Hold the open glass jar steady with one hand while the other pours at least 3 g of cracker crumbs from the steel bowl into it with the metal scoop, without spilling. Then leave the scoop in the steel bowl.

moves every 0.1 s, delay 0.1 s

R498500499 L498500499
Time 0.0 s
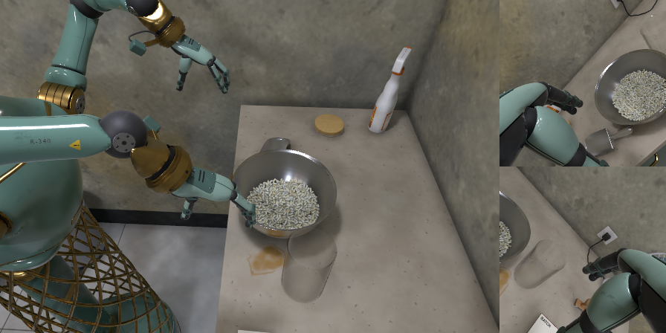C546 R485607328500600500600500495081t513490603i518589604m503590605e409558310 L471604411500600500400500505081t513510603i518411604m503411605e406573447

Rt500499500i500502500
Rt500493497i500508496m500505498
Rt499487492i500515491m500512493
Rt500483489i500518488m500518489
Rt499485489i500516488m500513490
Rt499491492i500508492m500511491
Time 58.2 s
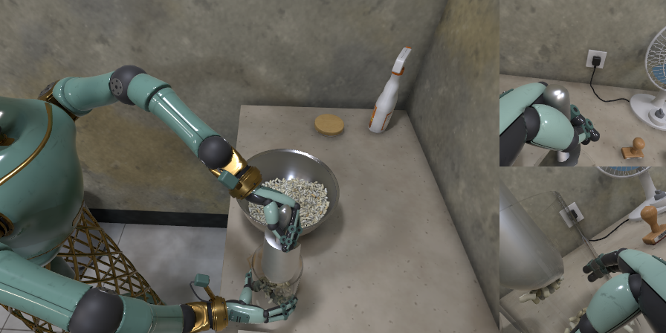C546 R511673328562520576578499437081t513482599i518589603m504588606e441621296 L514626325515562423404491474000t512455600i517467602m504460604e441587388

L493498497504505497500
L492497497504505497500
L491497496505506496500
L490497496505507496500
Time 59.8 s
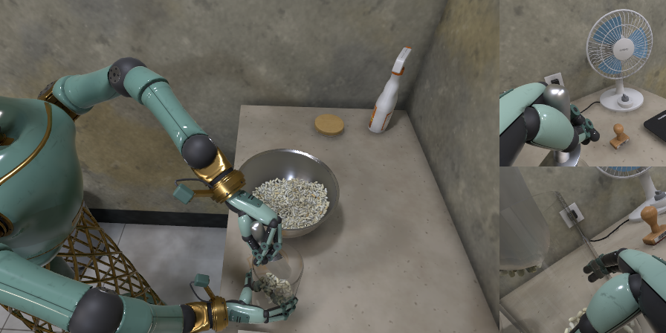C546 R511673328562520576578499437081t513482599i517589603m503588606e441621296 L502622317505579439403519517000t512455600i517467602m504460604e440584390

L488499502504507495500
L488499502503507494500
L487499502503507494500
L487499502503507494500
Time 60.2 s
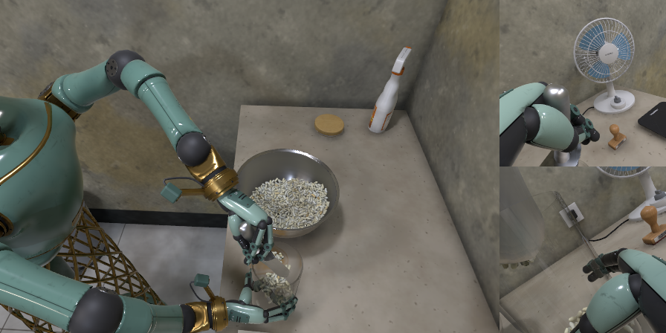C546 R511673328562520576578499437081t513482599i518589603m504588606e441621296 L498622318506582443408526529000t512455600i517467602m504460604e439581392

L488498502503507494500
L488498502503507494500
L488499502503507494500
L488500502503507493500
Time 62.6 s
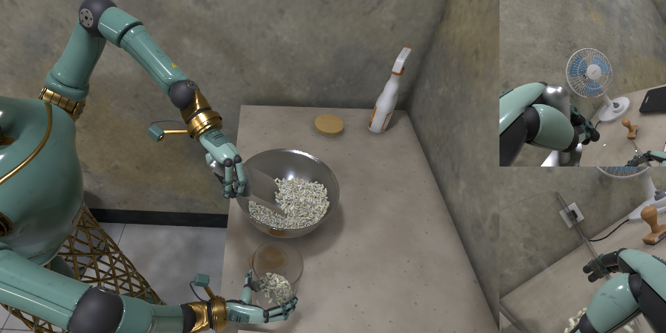C546 R511673328562520576578499437081t513482599i518589603m503588606e441621296 L490615347517587453434545559000t512455601i517467602m504460604e427565410

L500505523501499500500
L500507523501498500500
L500509522
L501510521500499500500
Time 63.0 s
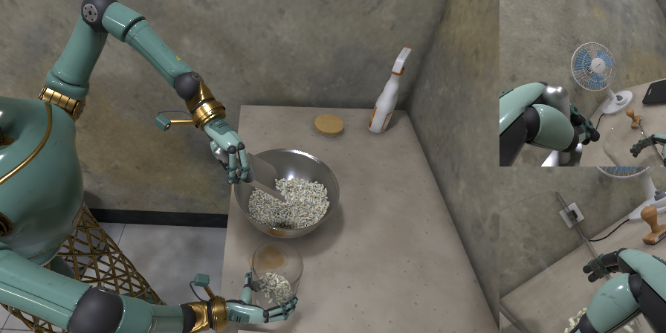C546 R511673328562520576578499437081t513482599i518589603m503588606e441621296 L491618356518587454433545559000t512455601i517467602m504460604e426565415

L502510520501499501500
L502511518501499501500
L500512516
L500513514501499501500
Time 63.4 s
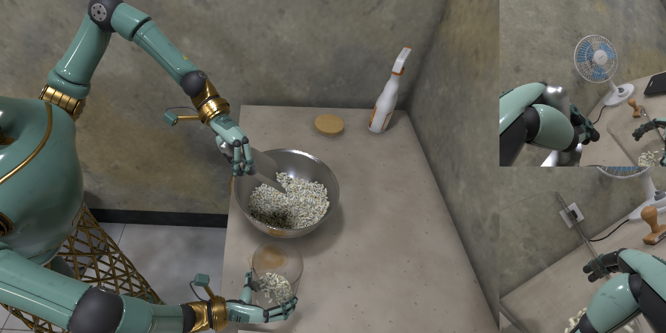C546 R511673328562520576578499437081t513482599i518589603m503588606e441621296 L492622365517587455431544558000t512455601i517467602m504460604e427567420

L500512512
L500512510500499501500e509510506
L500513509500499501500
L500512507i497517489
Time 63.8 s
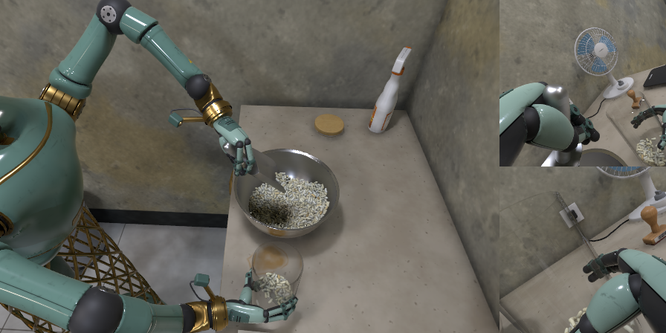C546 R511673328562520576578499437081t513482599i518589603m503588606e441621296 L493628370516588455430542557000t512455601i517467602m504460604e429570423

L499510505501500501500
L498508503
L498506502i497518488
L499504502
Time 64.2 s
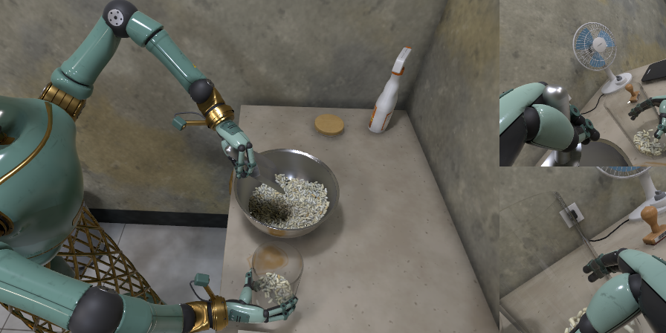C546 R511673328562520576577499437081t513482599i518589603m503588606e441621296 L493632372515588456429541558000t512455600i517466602m504460604e431572425

L499502501500499500500
L498501501
hold
Rt499506502i499487503m501488501 L498500500
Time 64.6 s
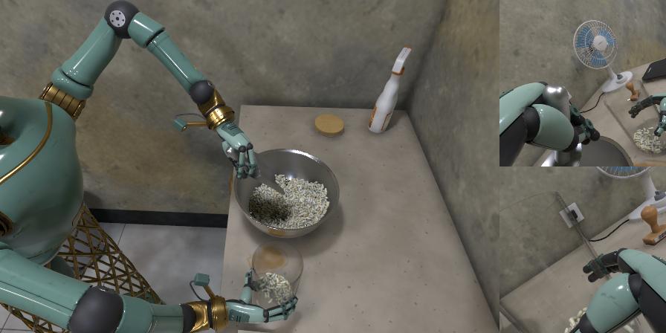C546 R511673328562520576577499437081t513482599i518589603m503588606e441621296 L494633372515588456429541557000t512455600i517466602m504460604e431573425

hold
hold
hold
L498500499
L499500498
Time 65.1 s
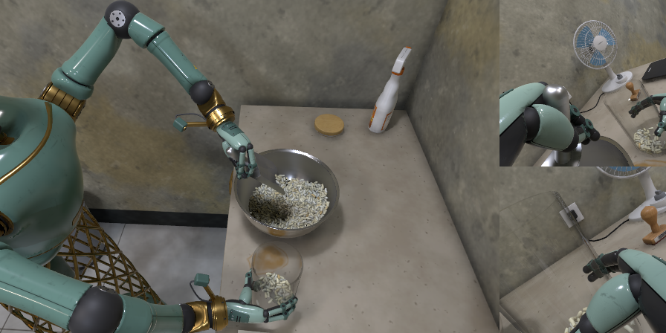C546 R511673328562520576577499437081t513482599i518589603m504588606e441621296 L494633372515588456429541557000t512455600i517466602m504460604e431573425

hold
hold
hold
L498500501500501499500
L498501501
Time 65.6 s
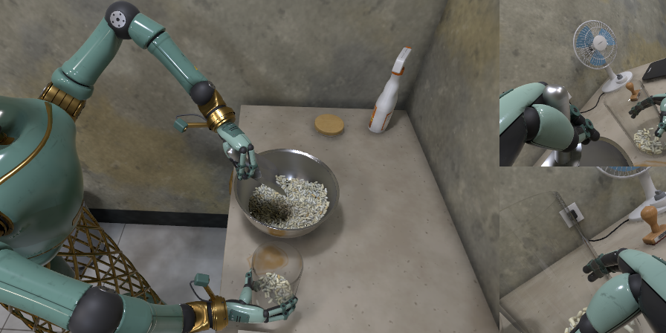C546 R511673328562520576578499437081t513482599i518589603m504588606e441621296 L494633372515588456429541557000t512455600i517467602m504460604e431573425

L499503501501502498500
L500504502502503497500
L499506503502504497500
L499508503502505496500
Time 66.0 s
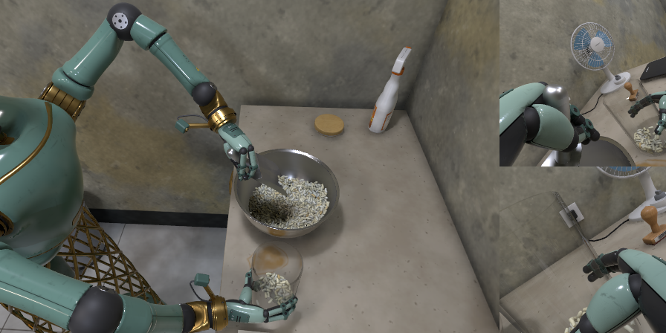C546 R511673328562520576578499437081t513482599i518589603m504588606e441621296 L495634372516589456432542560000t512455600i517467602m504460604e432574425

L500509504502505495500
L501509504503506494500
L501510504503506494500
L502511504503505494500
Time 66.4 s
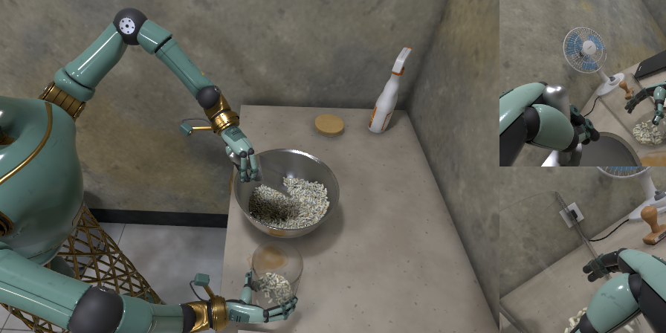C546 R511673328562520576578499437081t513482599i518589603m504588606e441621296 L496638374519589458440544567000t512455600i517467602m504460604e435577426

L502512504503505493500
L503512504503504493500
L503512503503503493500
L503512502503503493500
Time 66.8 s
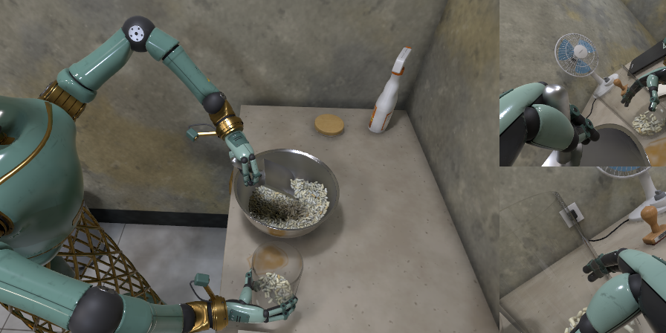C546 R511673328562520576578499437081t513482599i518589603m504588606e441621296 L498644376524589460450546573000t512455600i517467602m504460604e437582427

L503513502503502493500t508478486
L503513502503501493500e507516502
L503514502504501493500e507517502
L504515501504502492500
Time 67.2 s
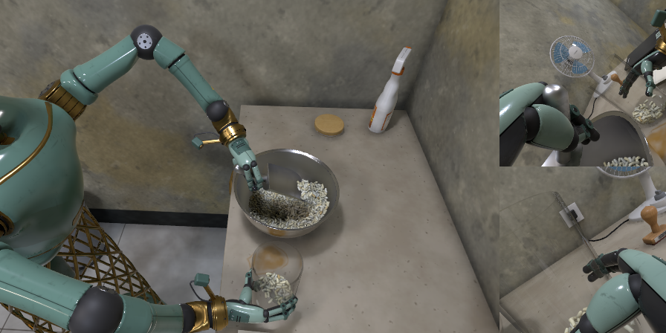C546 R511673328562520576578499437081t513482599i518589603m504588606e441621296 L500650377532587463458548577000t512455600i517467602m504460604e440587429

L505515502504501492500
L505515502504501492500
L505514501504501493500
L504512500503501494500
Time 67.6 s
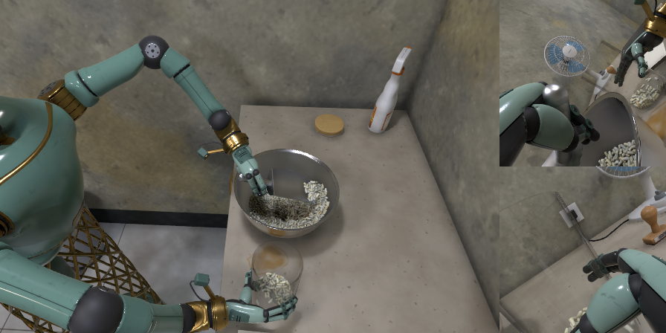C546 R511673328562520576577499437081t513482599i518589603m504588606e441621296 L504657378541585468465547581000t512455600i517467602m504460604e442594430

L501507500
L499502500501500499500
hold
hold
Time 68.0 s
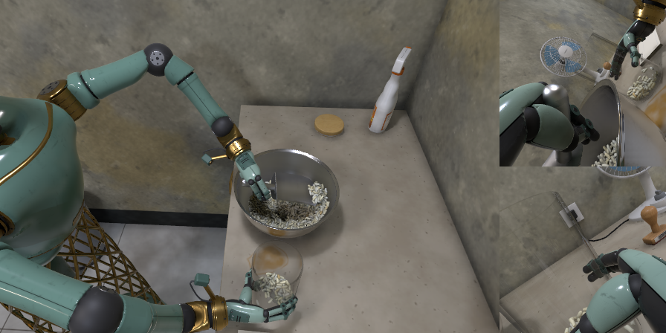C546 R511673328562520576577499437081t513482599i518589603m504588606e441621296 L506660378545584470468547582000t512455600i517467602m504460604e443597429

hold
L497499500
hold
L498500500500500499500
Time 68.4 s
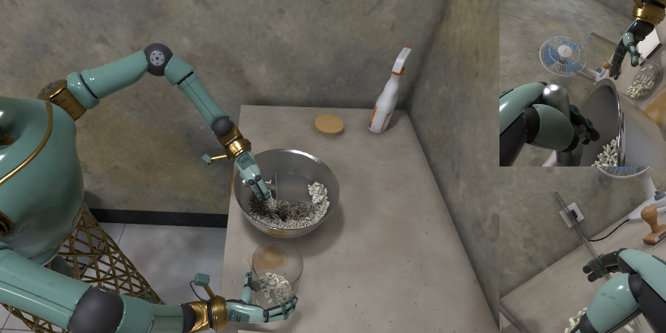C546 R511673328562520576578499437081t513482599i518589603m504588606e441621296 L506660378545584470468547583000t512455600i517467602m504460604e443597429

L498502500
L499504500501500498500
L499505500
L499505500501500498500
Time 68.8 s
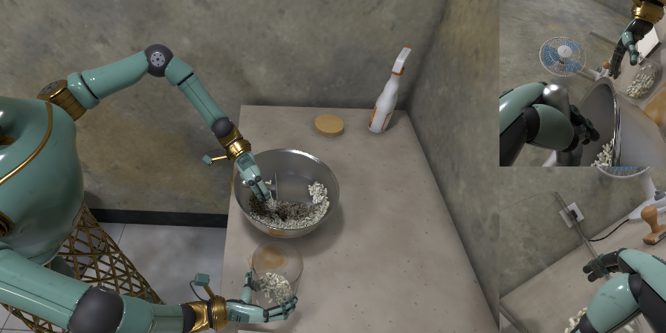C546 R511673328562520576578499437081t513482599i518589603m504588606e441621296 L506661378546584470469547583000t512455600i517467602m504460604e443598429

L499505500501500498500
L498505500
L498505500501500499500
L499505500501500498500
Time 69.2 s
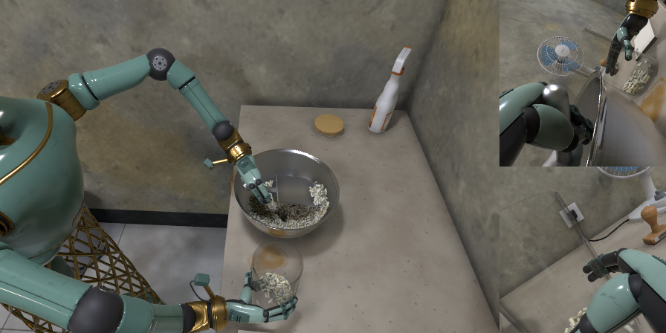C546 R511673328562520576578499437081t513482599i518589603m504588606e441621296 L507664378548583471470546583000t512455600i517467602m504460604e444600429

L499505499
L499505500501500499500
L499504500
L498504500500500499500
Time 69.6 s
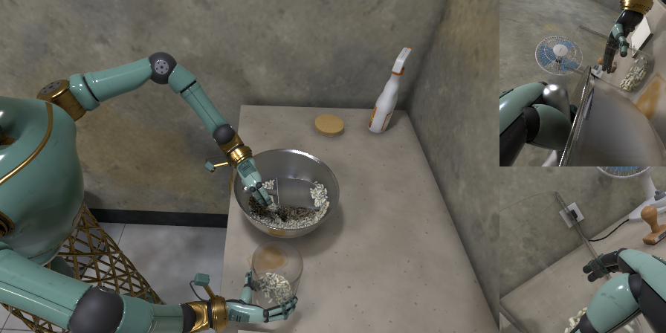C546 R511673328562520576578499437081t513482599i518589603m504588606e441621296 L508666378549583472471546584000t512455600i517467602m504460604e445603428

L498504500500500499500
L498503500
L497502500
L497501500
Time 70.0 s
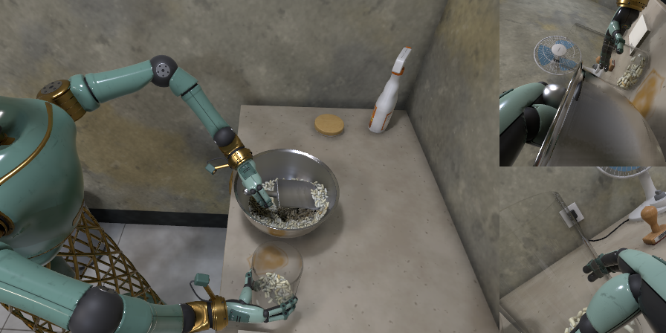C546 R511673328562520576578499437081t513482599i518589603m504588606e441621296 L508668378550582472471546584000t512455600i517467602m504460604e445604428

hold
hold
hold
hold
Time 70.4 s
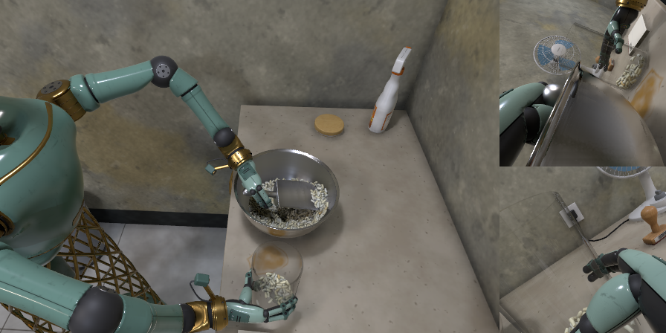C546 R511673328562520576578499437081t513482599i518589603m504588606e441621296 L508668378550582472471546584000t512455600i517467602m504460604e445604428

hold
hold
hold
hold
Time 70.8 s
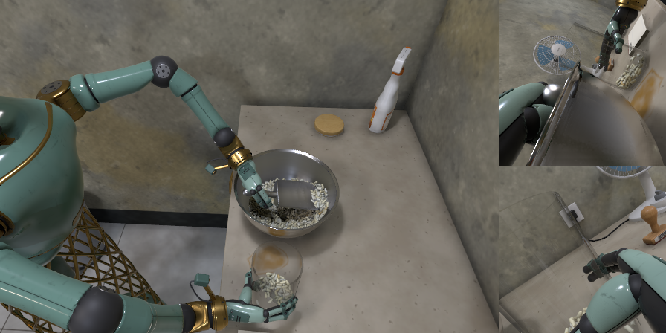C546 R511673328562520576578499437081t513482599i518589603m504588606e441621296 L508668378550582472471546584000t512455600i517467602m504460604e445604428

hold
hold
hold
hold
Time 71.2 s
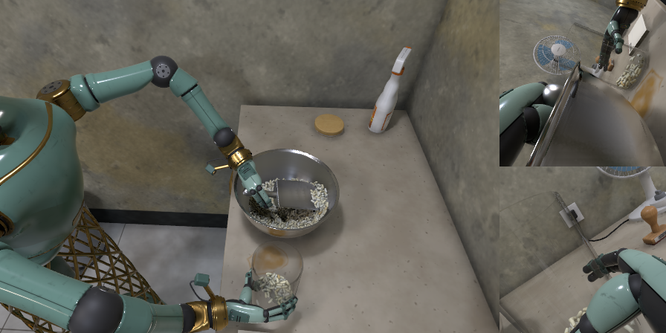C546 R511673328562520576578499437081t513482599i518589603m504588606e441621296 L508668378550582472471546584000t512455600i517467602m504460604e445604428

hold
hold
hold
hold
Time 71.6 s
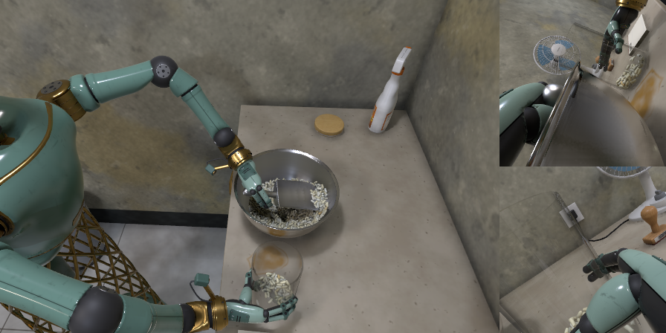C546 R511673328562520576578499437081t513482599i518589603m504588606e441621296 L508668378550582472471546584000t512455600i517467602m504460604e445604428

hold
hold
hold
hold
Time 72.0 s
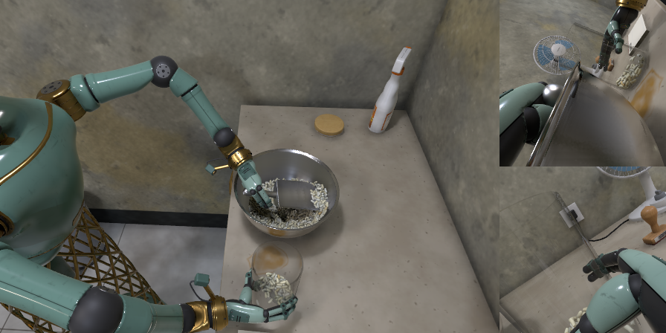C546 R511673328562520576578499437081t513482599i518589603m504588606e441621296 L508668378550582472471546584000t512455600i517467602m504460604e445604428

hold
hold
Rt500504502i499493502m499493501 Lt505487493i498510494m500505497
Rt500501500i500499500m500499500 Lt500499500i500501500m500501500
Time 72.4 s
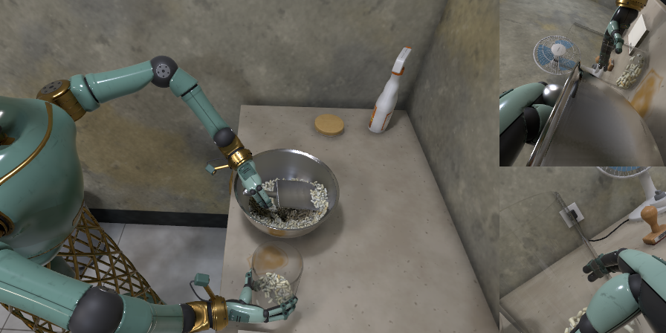C546 R511673328562520576578499437081t513482599i518589603m504588606e441621296 L508668378550582472471546584000t512455600i517467602m504460604e445604428

Rt500499499i500501499m500501499 Lt500501500i500499500m500499500
Rt498498499i500502499m500502499 Lt500503501i500498501m500497500
Rt500496498i500503498m500503498 Lt500505500i500497500m500497499
Rt500493496i500507495m500510493 L498500499t500511502i501490501m500493500
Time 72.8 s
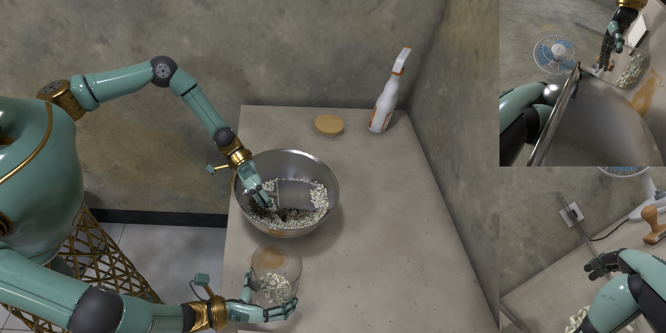C546 R511673329562520576578499437081t512481598i518592602m504591605e441621296 L508668378550582472471546584000t511455600i517465602m503458604e445604428

Rt499488489i500517488m500518486 Lt501527504i501474503m500484502
Rt499489488m500515489 Lt501541503i502469504m500480502
Rt500493490m500512491 Lt502553502i504467507m499476503
Lt504548499i501473504m500483501
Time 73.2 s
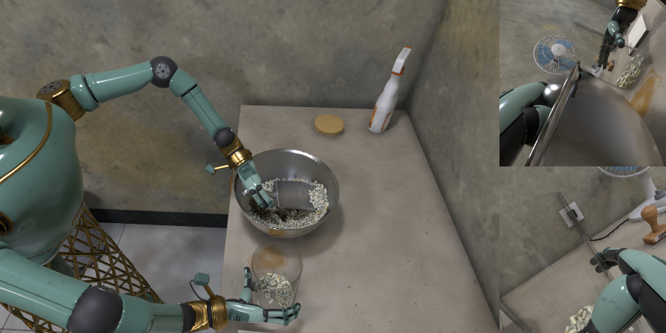C546 R511673329562520576578500437081t512470590i518606593m504606595e441621296 L508668378550582472471546584001t510465601i518455602m503447605e445605427

Rt502498496 Lt501514499m500489500
Rt503498496 Lt499493501
hold
Rt504498496 Lt500489502i499500499
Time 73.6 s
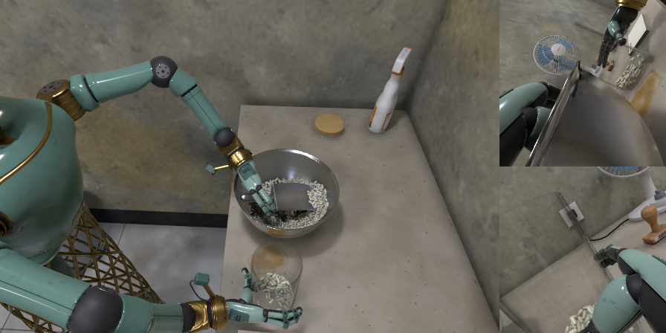C546 R511673329562520576578500437081t512469588i518610590m503611591e441621296 L508668378550582472471546584061t513503602i519429606m503430605e445605427

Rt504497496 Lt500496501
hold
hold
hold
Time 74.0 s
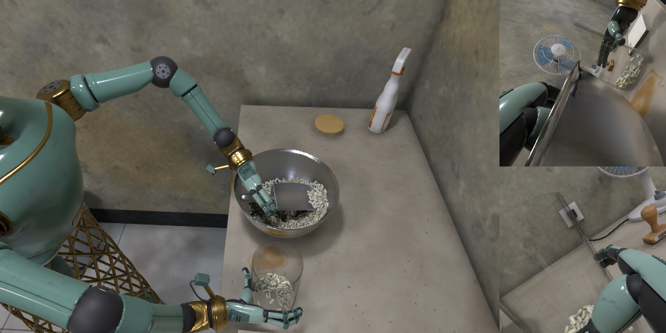C546 R511673328562520576578500437081t514469588i518610590m503611591e441621296 L508668378550582472471546584052t512493604i518429605m503429605e445605427

Rt501497497
hold
hold
Rt502498497
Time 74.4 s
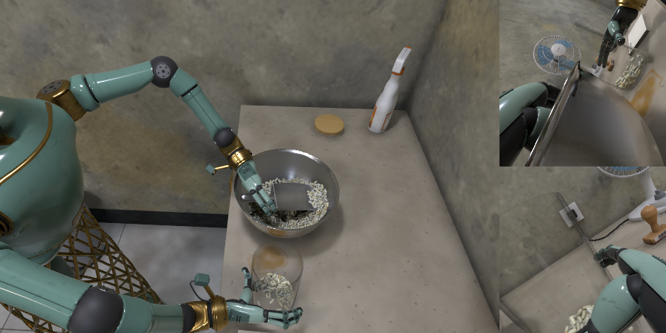C546 R511673328562520576578500437081t514468588i518610590m503611591e441621296 L508668378550582472471546584052t512493604i518429605m503429605e445605427

hold
Rt501498498
hold
hold
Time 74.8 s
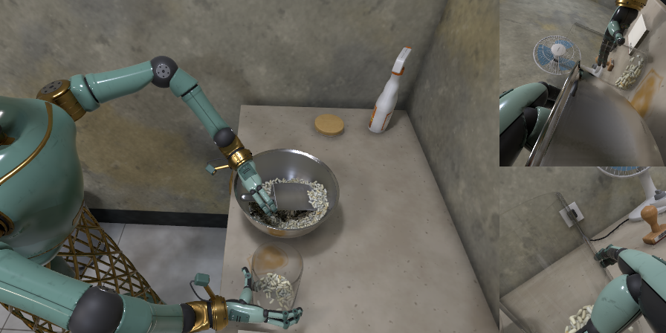C546 R511673328562520576578500437081t515468588i518610590m503611591e441621296 L508668378550582472471546584052t512493604i518429605m503429605e445605427

hold
Rt500498498
R499499501
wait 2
R498500500t499498499
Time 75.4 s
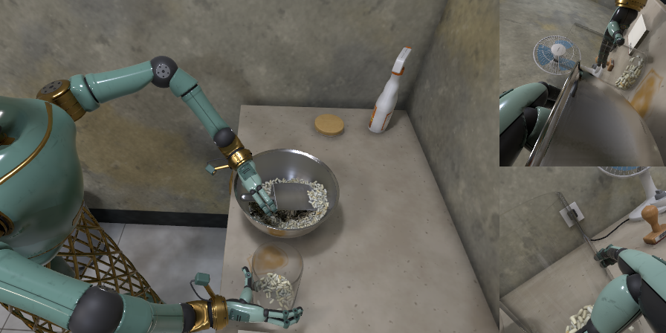C546 R511673329562520576578500437081t515468588i518610590m503611591e441621296 L508668378550582472471546584052t512493604i518429605m503429605e445605427

hold
hold
Rt498498499
hold
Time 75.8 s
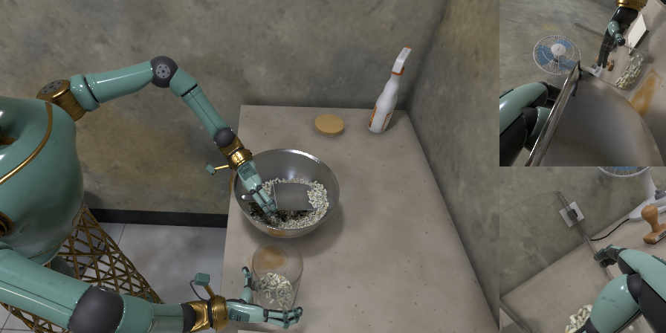C546 R511674329562520576578500437081t514468589i518610590m503611591e441621296 L508668378550582472471546584052t512493604i518429605m503429605e445605427

hold
Rt498498498 Li500499500m501499500
R498499500 L497499500t500509500i500491500m501491500
R497498499t499498498 L496497500t500517499i500484500m500482500
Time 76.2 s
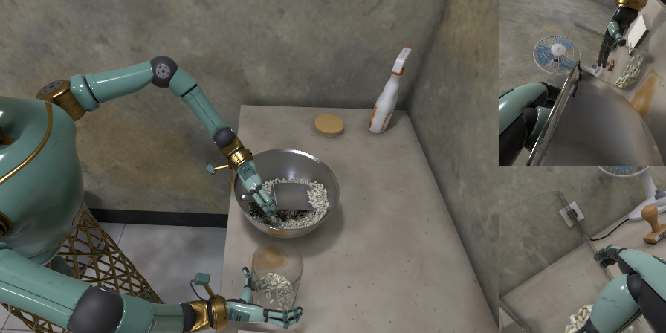C546 R511673329562520576578500437081t512469589i518610590m503611591e441621296 L508668378550582472471546584053t512493604i518429605m503428605e445605427

R495498497 L494496501i499485499
R493498496t501499500 L493494502i499490499
R492497494t501500500 L492491504
R491496493 L490488504i500498499
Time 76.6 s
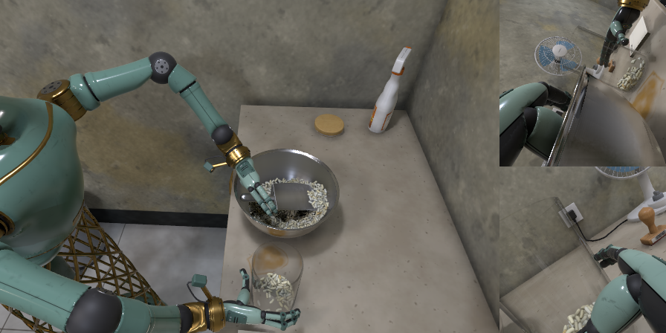C546 R509673327562520576578500437081t512469589i518610590m503611591e441620295 L506666379550582472471546584081t512510603i517413605m503411606e444603429

R489496491 L489485503e494492509
R487497490 L490482503
R487496488 L489479504
R487494486 L489477503
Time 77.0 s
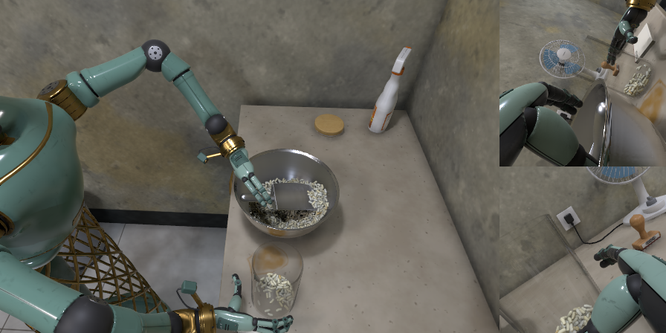C546 R505672323562520576577500437081t513469589i518610589m503611591e440618291 L503659381550582472471546584081t512510603i518411604m503411605e441598434

R487491485 L490476503
R486490486e496488491 L491475503
R486489485 L490476504
R488488485 L489477506
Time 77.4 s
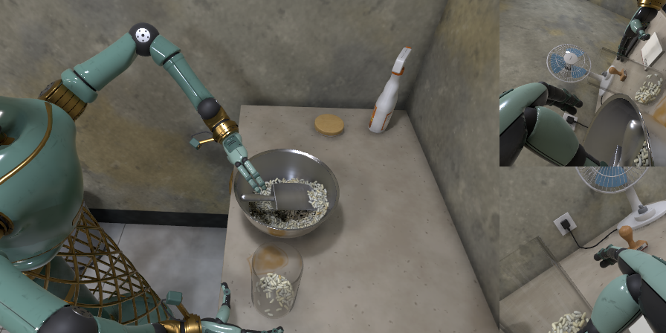C546 R500668317562520576577500437081t513469589i518610589m503611591e438613286 L499648383550582472471546584081t512510603i518411604m503411605e436590437

R489488485 L487480508
R489488485 L486482511
R489488486 L484484513
R489487486 L482486515
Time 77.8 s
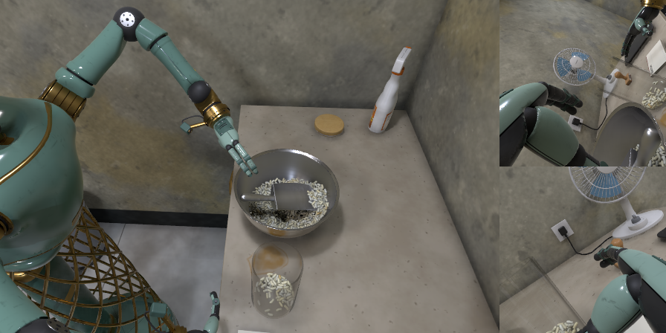C546 R495663310562520576578500437081t513469589i518610589m503611591e434607280 L494639387550582472471546584081t512510603i518411604m503411605e429582440

R488485487 L481488517
R488484488 L480488518
R489484487 L480488521
R491485487 L482489522
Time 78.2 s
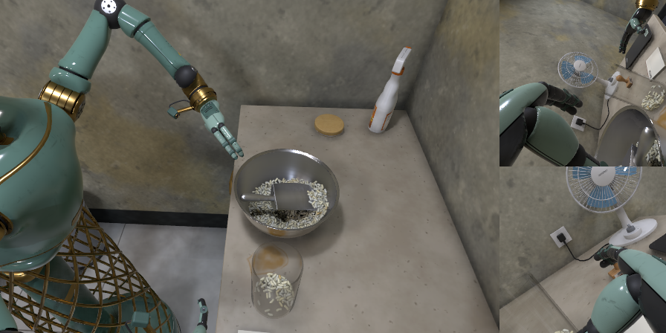C546 R490656304562520576578500437081t513469589i518610589m503611591e429601275 L486633395550582472471546584081t512510603i518411604m503411605e419577444

R492486490 L483492520
R493488492 L485495518
R494491494 L487497515e489498503
R495493495 L489497511
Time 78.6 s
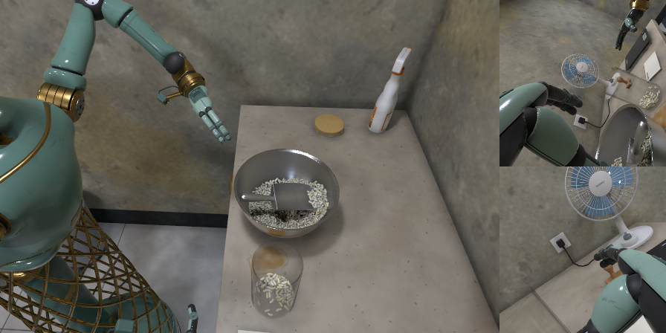C546 R487650299562520576578500437081t513469589i518610589m503611591e423596271 L479630403550582472471546584081t512510603i518411604m503411605e410573445

R496495497 L492498507
R497497499 L495499504
hold
hold
